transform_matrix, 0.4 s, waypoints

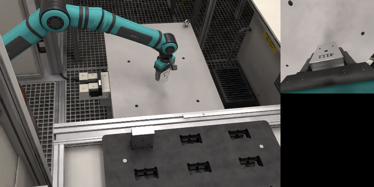R 1048 21 572, 0 0 -100, -84 -55 0, 72. Camera 684 -1109 1795, 14 63 -76, 99 -15 6
matrix: 0.546 -0.838 -0.003 1.048 -0.838 -0.546 0.004 0.021 -0.005 0.000 -1.000 0.572; gripper: 0.072

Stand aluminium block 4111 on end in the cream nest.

matrix: 0.274 -0.962 -0.005 0.883 -0.962 -0.274 0.002 0.058 -0.003 0.004 -1.000 0.621; gripper: 0.062
